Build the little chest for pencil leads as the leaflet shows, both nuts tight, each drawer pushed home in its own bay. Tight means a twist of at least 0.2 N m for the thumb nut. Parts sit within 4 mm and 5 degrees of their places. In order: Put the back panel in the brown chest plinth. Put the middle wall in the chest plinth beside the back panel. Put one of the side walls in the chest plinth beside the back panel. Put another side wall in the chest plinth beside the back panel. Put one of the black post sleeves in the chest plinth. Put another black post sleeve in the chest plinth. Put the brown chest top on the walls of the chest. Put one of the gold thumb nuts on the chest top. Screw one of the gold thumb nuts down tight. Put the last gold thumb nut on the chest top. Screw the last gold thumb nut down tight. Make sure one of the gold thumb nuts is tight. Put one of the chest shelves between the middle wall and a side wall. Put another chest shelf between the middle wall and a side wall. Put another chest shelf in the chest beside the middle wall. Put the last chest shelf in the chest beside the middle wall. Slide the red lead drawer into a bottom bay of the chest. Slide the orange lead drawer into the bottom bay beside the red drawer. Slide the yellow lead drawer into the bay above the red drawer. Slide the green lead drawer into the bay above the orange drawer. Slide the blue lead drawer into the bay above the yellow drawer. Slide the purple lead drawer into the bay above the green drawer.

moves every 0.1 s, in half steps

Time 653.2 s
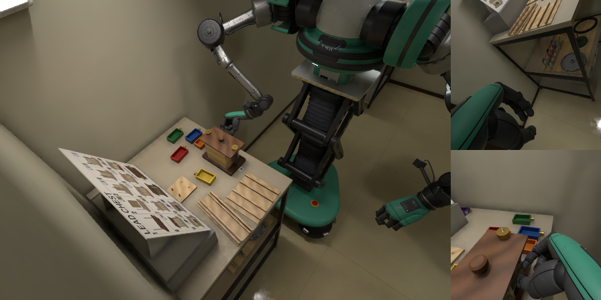C550 R483693429457576452425500566002t516534625i516560625m507544574r491540566l479539559e477611484 L615705334500600499598500518013t515467624i524439625m507439625r490460566l479461560e681643405

R509496525507496495500t499500500
R505492528511496493500i500499500e492480517
R503492526513496490500
R502494520513496488500
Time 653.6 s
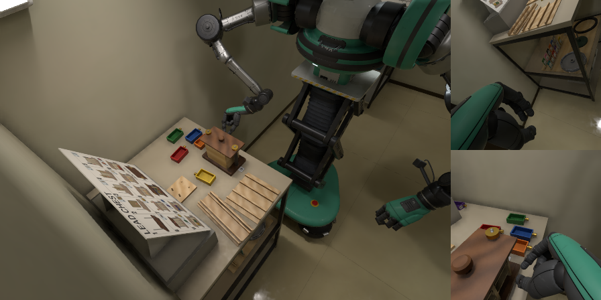C550 R485692435463582456423499564002t515534625i516559626m507544574r491540566l479539559e475607488 L615705334500600499598500518013t515467624i524439625m507439625r490460566l479461560e681643405

R502494516511496491500
R501494512507498495500
R501496506504500498500
hold
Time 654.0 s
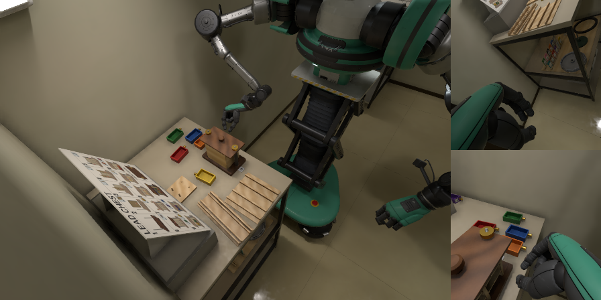C550 R485692438468586460422499562002t515534625i516559625m507544574r491540566l479539559e475605491 L615705334500600499598500518013t515467624i524439625m507439625r490460566l479461560e681643405

hold
hold
R500500500
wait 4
R489500507502498498500t501498500i500502500
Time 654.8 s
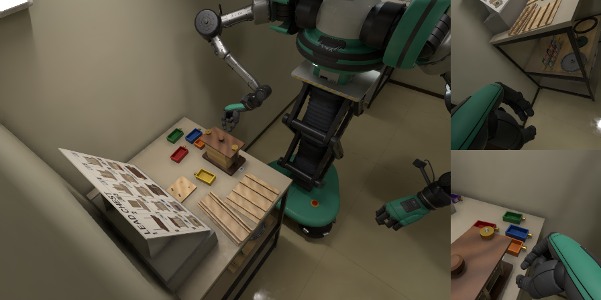C550 R485692438467586460422499562002t515534625i516559625m507544574r491540566l479539559e475605491 L615705334500600499598500518013t515467624i524439625m507439625r490460566l479461560e681643405

R478502517504498498500t500492500i499508500
R465500526503500496500t500487500i499513500
R456500533505500495500t500483500i500517500
R450500536507498495500t500483500i500517500e506490568
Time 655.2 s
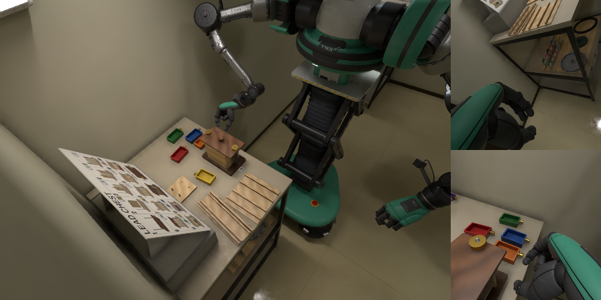C550 R478692443470588463421500562020t515522625i515572625m507544574r491540566l479539559e475602500 L615705334500600499598500518013t515467624i524439625m507439625r490460566l479461560e681643405

R448502538507498495500e513502579
R446502537507500495500e517502577
R445500533507500495500
R446502521505498495500e513500543
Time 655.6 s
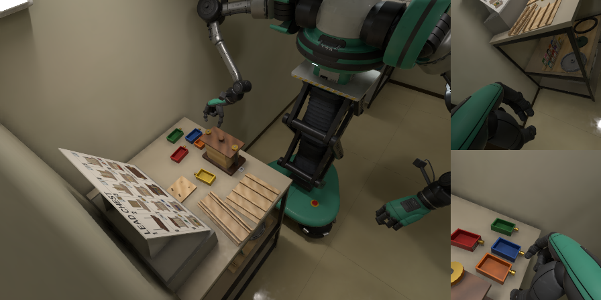C550 R466692451474591468421499561037t515511625i515583625m507544574r491540566l479539559e478601515 L615704334500600499598500518013t515467624i524439625m507439625r490460566l479461560e681642405

R448506504505498495500
R448508488505498495500
R449504474503496496500
R451506463503496496500
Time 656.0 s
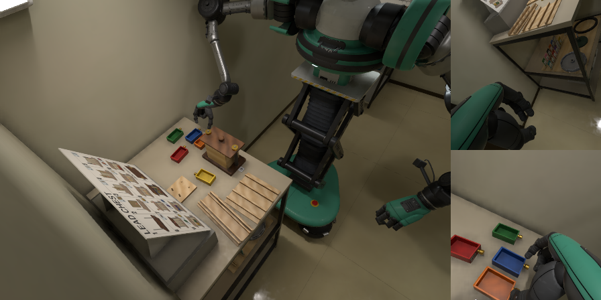C550 R455694449479593471419500559037t515511625i515583625m507544574r491540566l479539559e478601516 L615705334500600499598500518013t515467624i524439625m507439625r490460566l479461560e681643405

R453508457503498496500
R450508456502498496500
R451508458502496496500
R453508457503496496500
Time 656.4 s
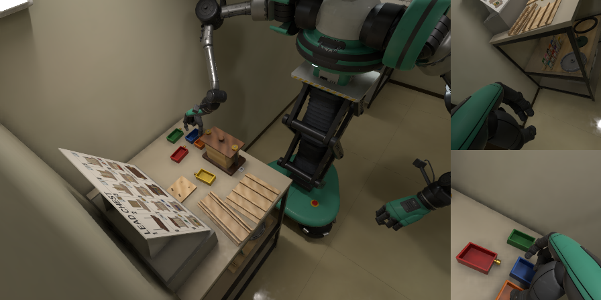C550 R444696440483594472418502557037t515511625i515583625m507544574r491540566l479539559e475602507 L615705334500600499598500518013t515467624i524439625m507439625r490460566l479461560e681643405

R455510457
R457516457502498498500
R459520457
R465520462
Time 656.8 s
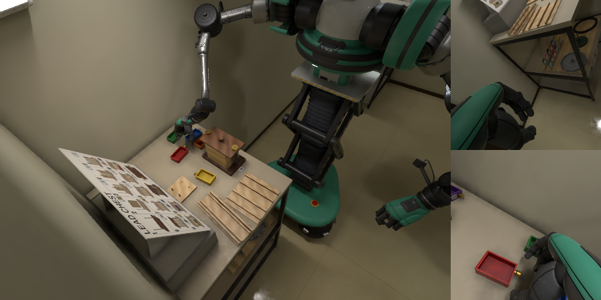C550 R435700430485595474417503556037t515511625i515583625m507544574r491540566l479539559e474604496 L615705334500600499598500518013t515467624i524439625m507439625r490460566l479461560e681643405

R474518469
R481516476
R488512481
R495506491
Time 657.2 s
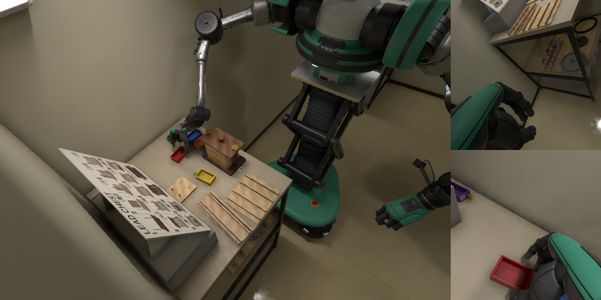C550 R430703424485595474417503556037t515511625i515583625m507544574r491540566l479539559e475607489 L615705334500600499598500518013t515467624i524439625m507439625r490460566l479461560e681643405

hold
R500500500
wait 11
R500506500
R500512500500500498500
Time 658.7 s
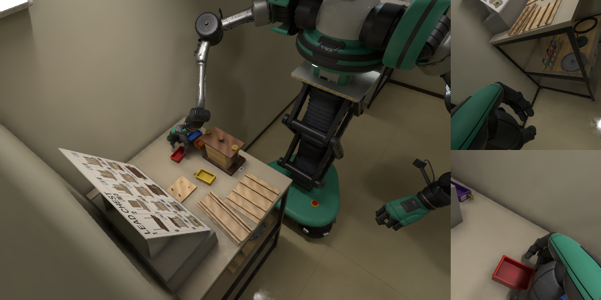C550 R430704424485595473417502556037t515511625i515583625m507544574r491540566l479539559e475608488 L615705334500600499598500518013t515467624i524439625m507439625r490460566l479461560e681643405

R500516500
R498518498
R500518498
R500512498
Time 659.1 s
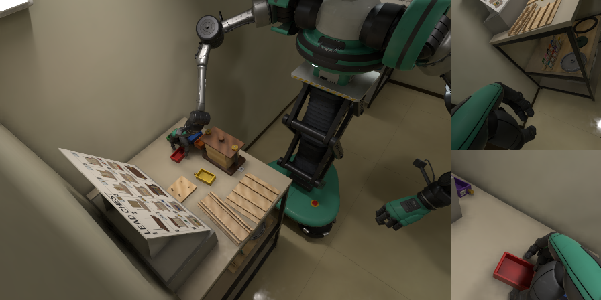C550 R430708424486595473417503556037t515511625i515583625m507544574r491540566l479539559e476610487 L615705334500600499598500518013t515467624i524439625m507439625r490460566l479461560e681643405

R500506500
Re501496494
hold
R500498500500500498500
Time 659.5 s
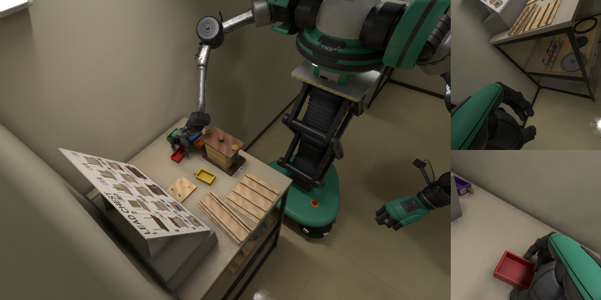C550 R430709424486595473417503556037t515511625i515583625m507544574r491540566l479539559e476610486 L615704334500600499598500517013t515467624i524439625m507439625r490460566l479461560e681643405

hold
hold
Rt500504500i500497500
Rt500507500i500495500
Rt500506500i500495500
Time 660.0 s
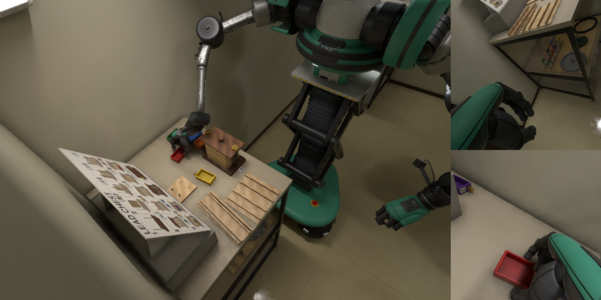C550 R430709424487595473417504556033t515514625i515580625m507544574r491540566l479539559e476610486 L615705334500600499598500518013t515467624i524439625m507439625r490460566l479461560e681643405

Rt500504500i500495500
Rt500503500i500495500
Rt500504500i500495500
Rt500504500i500495500
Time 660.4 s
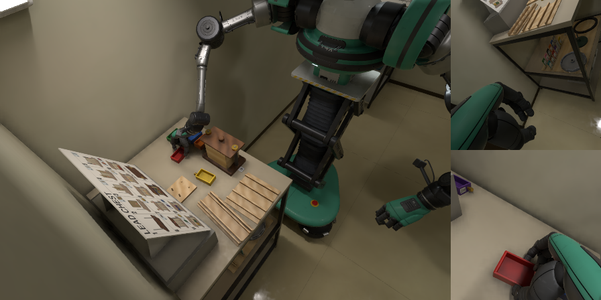C550 R430709424486595473417504556026t515518625i515575626m507544574r491540566l479539559e476610486 L615705334500600499598500518013t515467624i524439625m507439625r490460566l479461560e681643405

R500500500t501504499
Rt501512498i501488498m500500498r500500497l500501498
Rt501519496i502481496m500500497l501500497
Rt501520496i502480495m500500497r500500497l501501497
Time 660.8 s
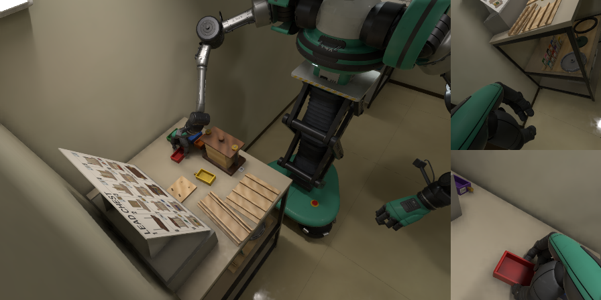C550 R430709424486595473417504556024t515519624i515574626m507544572r491540564l479539558e476610486 L615705334500600499598500518013t515467624i524439625m507439625r490460566l479461560e681643405

Rt502522495i503479495m500500497r500500497l501501497
Rm500500497
Rm500500497r500500497l500500498
Rm500500497r499500497l500500498
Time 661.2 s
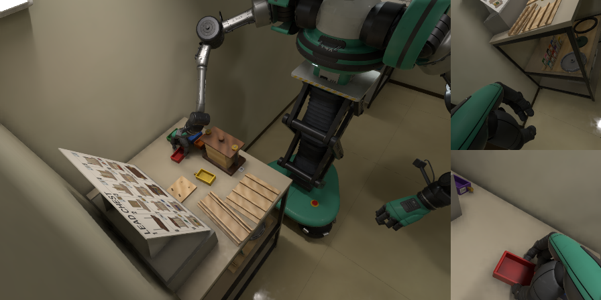C550 R430709424486595473417504556024t515520624i515573625m507544568r491540560l479540554e476610486 L615705334500600499598500518013t515467624i524439625m507439625r490460566l479461560e681643405

hold
Rm500500497r500501497l500500498
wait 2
Rm500501498r499501499l500501499
hold
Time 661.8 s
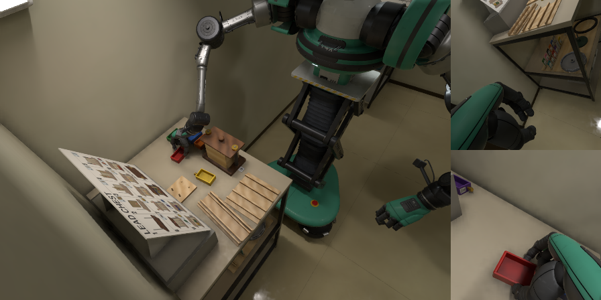C550 R430709424486595473417504556024t515520624i515573625m507544564r490541557l479540552e476610486 L615705334500600499598500518013t515467624i524439625m507439625r490460566l479461560e681643405

R500494500
R500490500r500502499l500501499
R500482502
R500478502
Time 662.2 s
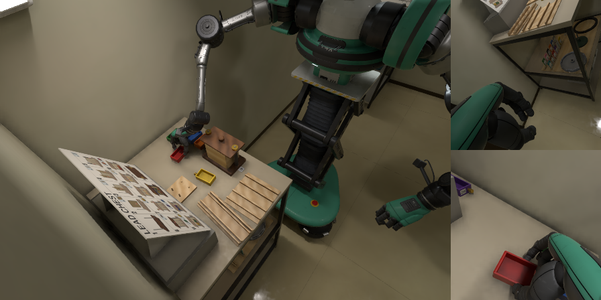C550 R430707424486595473417504556024t515520624i515573626m507545563r490543556l478542551e476609487 L615705334500600499598500518013t515467624i524439625m507439625r490460566l479461560e681643405

R500474504
R500474504
R500476504
R500480502
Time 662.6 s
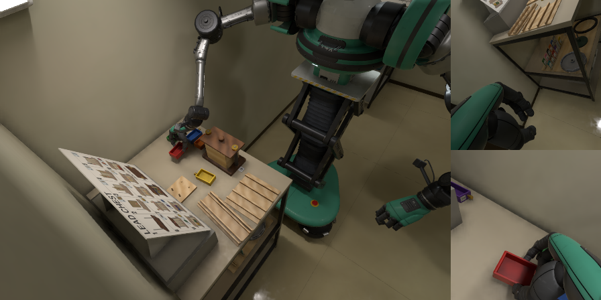C550 R430702424486595473417504556024t515520624i515573626m507545563r490543556l478542551e475606490 L615705334500600499598500518013t515467624i524439625m507439625r490460566l479461560e681643405

R500486502
R500490500
R500494500
hold
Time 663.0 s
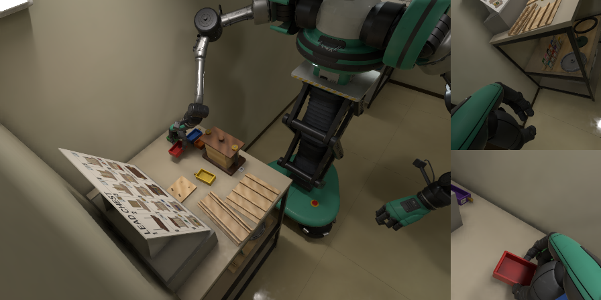C550 R430699425486595473417504556024t515520624i515573626m507545563r490543556l478542551e475605491 L615705334500600499598500518013t515467624i524439625m507439625r490460566l479461560e681643405

hold
hold
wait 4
R507500507
R516500516
